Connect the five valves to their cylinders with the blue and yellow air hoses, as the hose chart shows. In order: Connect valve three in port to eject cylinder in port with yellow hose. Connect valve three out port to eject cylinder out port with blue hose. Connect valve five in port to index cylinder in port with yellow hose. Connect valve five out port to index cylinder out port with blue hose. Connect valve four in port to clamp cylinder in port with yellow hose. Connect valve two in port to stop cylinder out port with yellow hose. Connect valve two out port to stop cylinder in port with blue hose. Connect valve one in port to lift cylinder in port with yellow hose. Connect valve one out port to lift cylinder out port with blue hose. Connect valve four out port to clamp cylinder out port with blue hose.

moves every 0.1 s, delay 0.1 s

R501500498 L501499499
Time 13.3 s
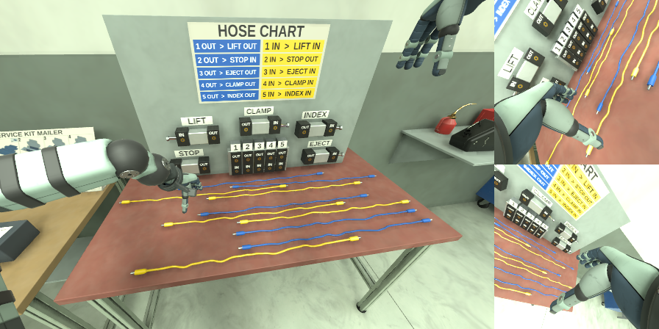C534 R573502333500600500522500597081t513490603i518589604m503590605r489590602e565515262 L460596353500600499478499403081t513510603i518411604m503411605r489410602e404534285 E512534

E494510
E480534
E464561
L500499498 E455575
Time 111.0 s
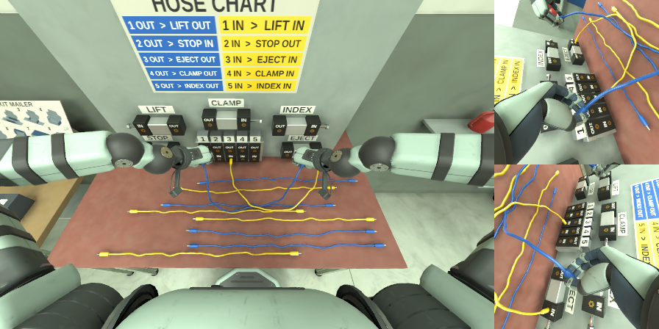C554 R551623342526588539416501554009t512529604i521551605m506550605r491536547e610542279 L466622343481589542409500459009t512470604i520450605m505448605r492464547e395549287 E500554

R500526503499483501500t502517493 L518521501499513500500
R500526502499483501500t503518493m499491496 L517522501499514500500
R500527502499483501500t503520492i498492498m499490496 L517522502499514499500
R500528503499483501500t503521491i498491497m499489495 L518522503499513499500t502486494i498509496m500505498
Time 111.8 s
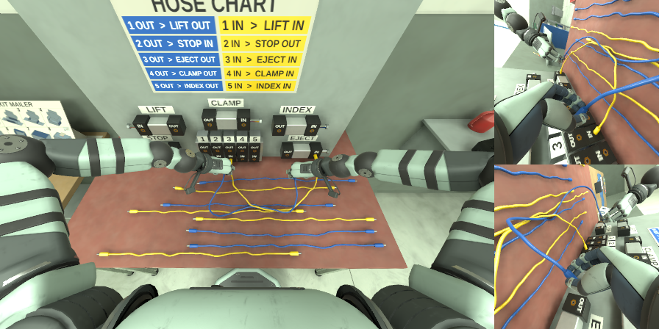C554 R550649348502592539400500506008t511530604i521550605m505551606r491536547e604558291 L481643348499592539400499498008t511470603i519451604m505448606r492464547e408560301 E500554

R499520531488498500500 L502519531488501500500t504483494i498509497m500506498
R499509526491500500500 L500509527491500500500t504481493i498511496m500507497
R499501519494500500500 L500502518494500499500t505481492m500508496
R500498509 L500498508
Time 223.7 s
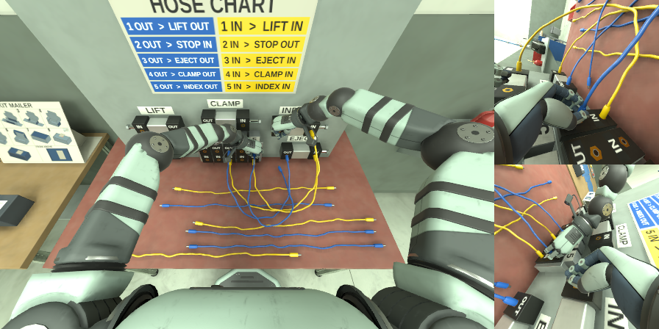C554 R533618374507595531403500523000t512535603i521540605m504541605r492535551e591554300 L509652376504594534401500511006t515469604i521451606m504450605r492464547e449570313 E500554

L497499498
L497499497
L498499496
hold
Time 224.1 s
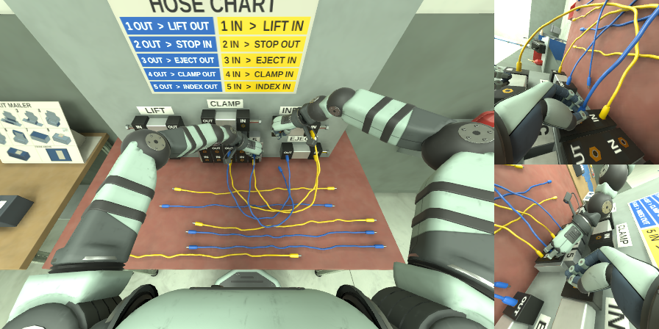C554 R533618374507595531403500523000t512535603i521540605m504541605r492535551e591554299 L510652375504593535400500510005t514469604i521452606m504450605r492464547e448569313 E500554

hold
R499499496t500501499i501503500m500501500 L498499498t504468482i495520490m501518490
R499499495t500495500i501508502m500506501r500499502 Lt501481492i497510495m501510495r500501503
R499498494t500487501i502514502m500513501r500499504 L498498498t499500499i499497499m502499499r500501504
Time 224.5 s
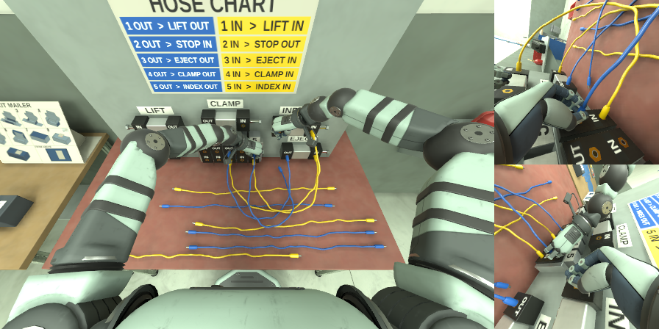C554 R533618373507595531403500523000t512534603i521541605m504543605r492535552e592554299 L510652375504594535400500510006t513469604i521452606m503450605r492465548e448569313 E500554

R499497492t500485501i502515502m500514501r500499504 L498496498t499508501i500492500m502494500r500503506
R498495489t500490500i501513500 L498492495t499509501i500493500m501494500r500501506
R499494487t500496500i500508499 L498487491t499509501i500494500
R499492484i499505498 L498482484t500503500i500498500m500499500
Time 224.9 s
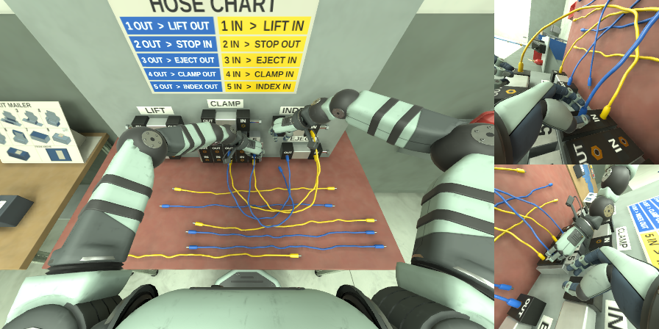C555 R533617370507595531403500523021t512521603i522554607m505556606r492534555e594553298 L509649374504594535400500510020t512476605i520444606m505444605r492467554e448567312 E500554

R501490481t500500501i499502499 L498479479i500501500e483480497
R508486478t500501501m501500500 L497484478499499498500
R517481475 L496491479498499497500
R524477472 L495494478498498497500
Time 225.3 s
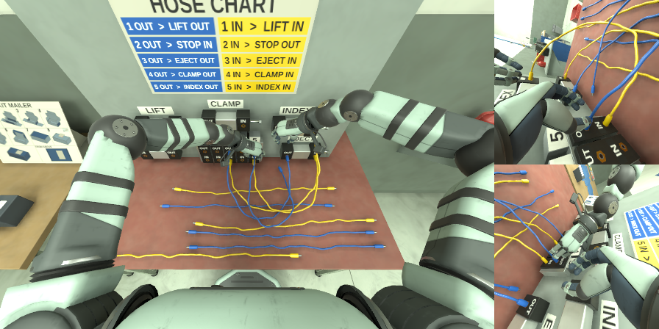C554 R536612361507595531403500523023t512521604i521557606m505557606r492534555e600551293 L508643366505594534400502508022t512478604i520444606m505443605r492466555e440559312 E500554

R527476469t500501500i499500499 L494493477499498496500
R530478467499502500500e527500468 L494493477499498496500
R533481467499504500500 L494494478498498496500
R537487469499507500500 L495495479498499497500
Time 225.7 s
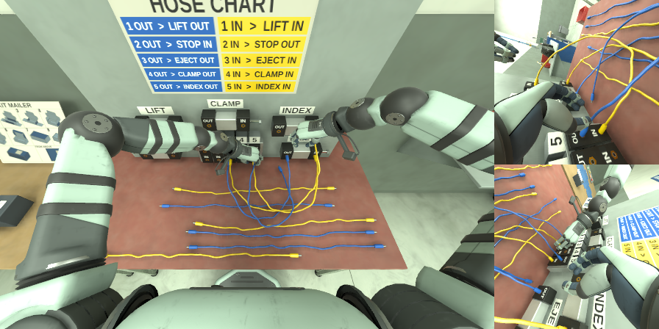C554 R549602348508595531403499526022t512522604i520556605m505557606r492534555e612548279 L506640356509594533400508505022t512478604i520444606m505443605r492466555e432555310 E500554

R539493471498509500500 L495495481498499497500
R541499473498510500500 L495496483499499497500
R541502475498511500500 L496496485499499498500
R538502476498511500500 L496496487499499498500
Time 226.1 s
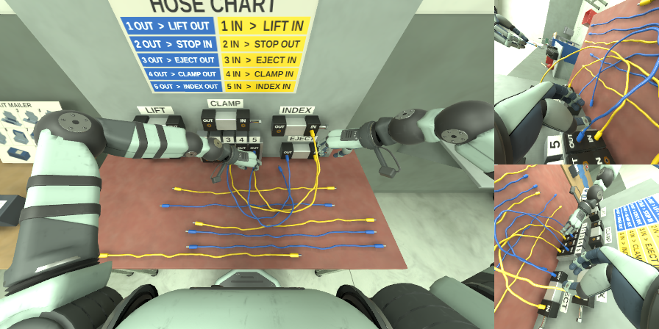C554 R567600336511596527408499539022t512522604i520556605m505557606r492534555e622553262 L504638349513594531401512503022t512478604i520444606m505443605r492466555e425553308 E500554

R533501479498510500500 L496497488499499498500
R526501484498508500500 L497498490499499498500
R518501489499506500500 L497498494
R508500494 L498499497
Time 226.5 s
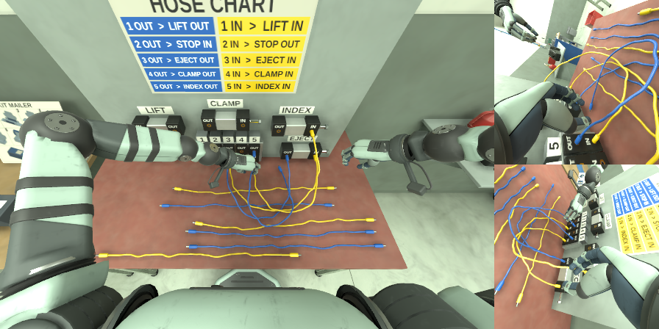C554 R582602327514596523415500552022t512522604i520556605m505557606r492534555e627563248 L503637344515594530401515501022t512478604i520444606m505443605r492466555e421552307 E500554

hold
R499499499
hold
hold
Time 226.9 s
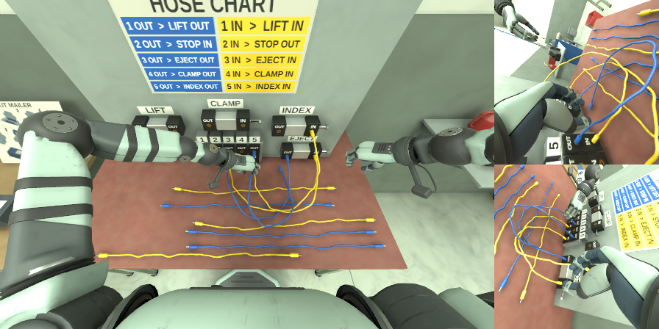C554 R582601326514596523415500552022t512522604i520556605m505557606r492534555e627563247 L503637344515594529401515501022t512478604i520444606m505443605r492466555e421552306 E500554

hold
hold
R499498498
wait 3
B501497500
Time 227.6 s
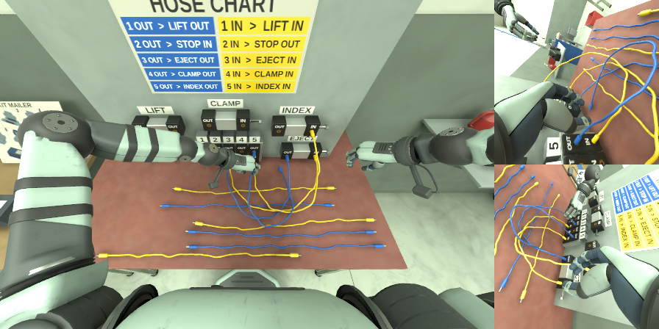C554 R582601326514596523415500552022t512522604i520556605m505557606r492534555e627563247 L503637344515594529401515501022t512478604i520444606m505443605r492466555e421552306 E500554

B504487500
B508474500
B511462500
B513455500
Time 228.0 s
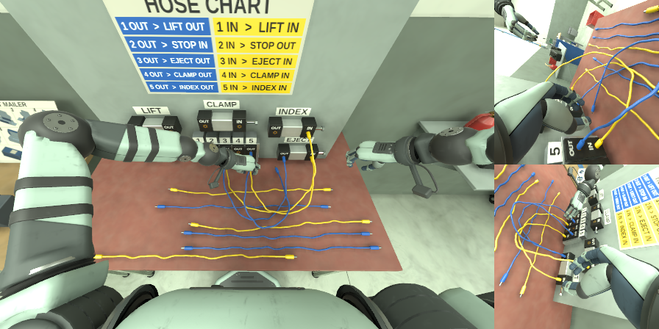C554 R583601327515596523415500552022t512522604i520556605m505557606r492534555e630563248 L505637345515594530401515501022t512478604i520444606m505443605r492466555e424552307 E500554

B514452500
B514454500
B512461501
B508472501
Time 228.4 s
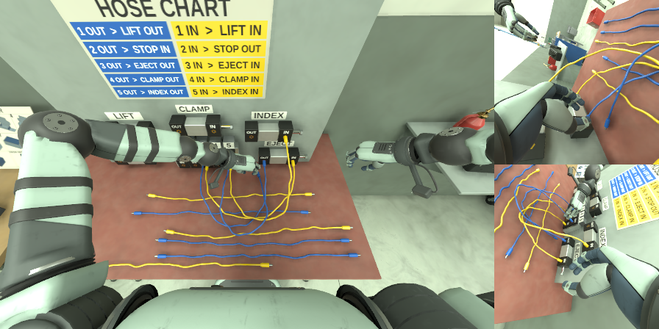C554 R582602326514596523415500552022t512522604i520556605m505557606r492534555e623563246 L503637344514595529401514501022t512478604i520444606m505443605r492466555e418552305 E500554

B504486500
hold
hold
hold
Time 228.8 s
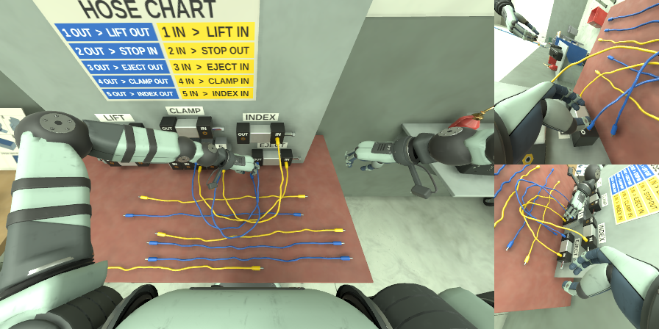C554 R581601326514596523415500552022t512522604i520556605m505557606r492534555e626563247 L502637344515594529401515501022t512478604i520444606m505443605r492466555e420552306 E500554

R502501500
hold
hold
hold
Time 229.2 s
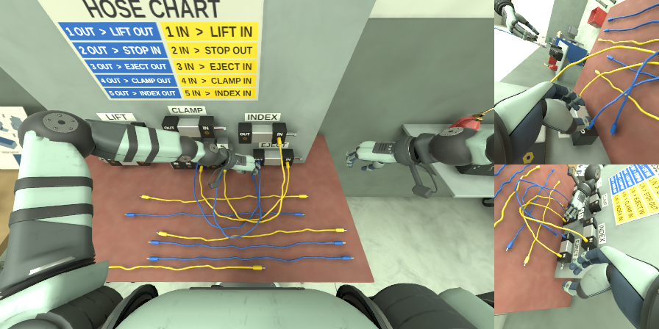C554 R582601326514596523415500552022t512522604i520556605m505557606r492534555e627563247 L503637344515594529401515501022t512478604i520444606m505443605r492466555e421552306 E500554

hold
hold
L499501500
L499509504499499497500
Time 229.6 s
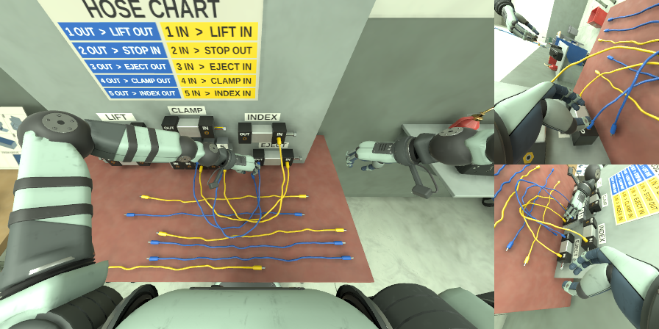C554 R582601326514596523415500552022t512522604i520556605m505557606r492534555e628563248 L504637344515594529401515501022t512478604i520444606m505443605r492466555e422552307 E500554

L497518509499498495500
L495526513499498493500
L495531515498498491500
L496532515498498491500
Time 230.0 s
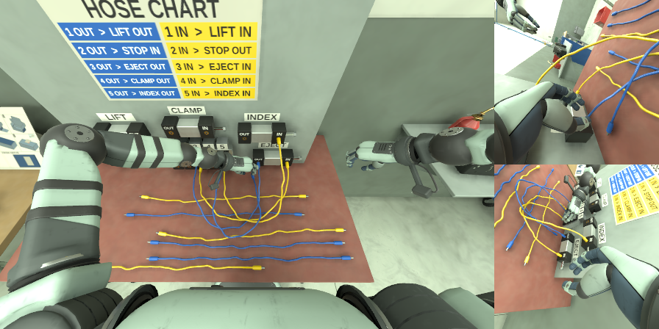C554 R582601326514596523415500552022t512522604i520556605m505557606r492534555e627563247 L502646349522594528403523498022t512478604i520444606m505443605r492466555e421560308 E500554

L498532515499498492500
L502531515499498494500
L505530514
L506524511500499499500
